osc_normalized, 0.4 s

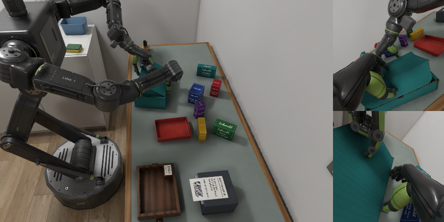R 591 -17 58, -5 10 -99, 26 96 9, 80, tips 15 -1 124, 21 94 125, 4 94 125, -12 95 122, -27 92 108. L 473 14 127, 12 -29 -95, -96 21 -19, 36, tips 15 -12 124, 15 -81 125, 6 -43 74, -10 -40 66, -21 -39 59. Base. Camera 475 -893 789, 8 69 -72, 99 -11 1

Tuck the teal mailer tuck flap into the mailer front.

[0.000, 0.000, 0.000, 0.000, 0.000, 0.000, -0.67, 0.000, 0.000, 0.000, 0.000, 0.000, 0.000, 0.000, 0.000, 0.000, 0.000, 0.000, 0.000, 0.000, 0.000, 0.000, 0.046, -0.007, -0.017, 0.011, 0.063, 0.003, 0.56, 0.003, -0.006, 0.000, 0.000, 0.000, 0.000, 0.000, 0.000, 0.000, 0.000, 0.000, 0.000, 0.000, 0.000, 0.000, 0.000, 0.000, 0.000]
